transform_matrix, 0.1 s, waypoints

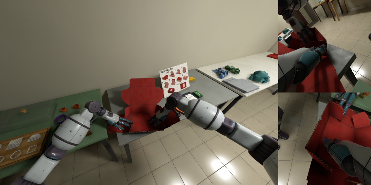R 561 -214 823, -4 -40 -92, 10 91 -40, 36, tips 72 128 92, 38 177 119, 7 192 123. L 532 192 810, 1 0 -100, 0 100 0, 35, tips 72 -128 92, 38 -177 120, 6 -190 126. Base. Head 0 42. Camera 157 0 1515, 74 0 -67, 0 -100 0
right matrix: -0.994 0.103 -0.042 0.561 0.111 0.911 -0.397 -0.214 -0.003 -0.399 -0.917 0.823; gripper: 0.036; thumb: 0.072 0.128 0.092; index: 0.038 0.177 0.119; middle: 0.007 0.192 0.123
left matrix: -1.000 -0.004 0.005 0.532 -0.004 1.000 -0.003 0.192 -0.005 -0.003 -1.000 0.810; gripper: 0.035; thumb: 0.072 -0.128 0.092; index: 0.038 -0.177 0.120; middle: 0.006 -0.190 0.126
base: 0.000 0.000 0.000
head: -0.002 0.735

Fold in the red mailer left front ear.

right matrix: -0.993 0.100 -0.055 0.560 0.115 0.891 -0.439 -0.226 0.005 -0.442 -0.897 0.818; gripper: 0.021; index: 0.038 0.178 0.119; middle: 0.006 0.180 0.135
left matrix: -1.000 -0.024 0.005 0.531 -0.024 1.000 -0.003 0.187 -0.005 -0.003 -1.000 0.810; thumb: 0.073 -0.128 0.091; middle: 0.006 -0.190 0.125
head: -0.006 0.735
